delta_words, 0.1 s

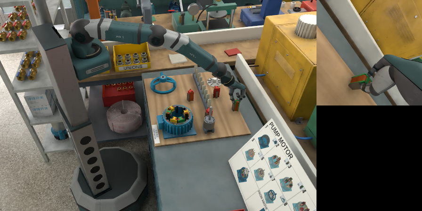R 390 1033 1139, 5 98 -21, 98 0 21, 9, tips 16 28 124, 16 60 125, 7 44 71. Base. Camera 1113, -2 68 73, 100 4 0

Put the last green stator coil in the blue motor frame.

R away 1 tipnear 6 ccw 8 tipright 2 close 9t501508498i501491497m500500498 B500500500
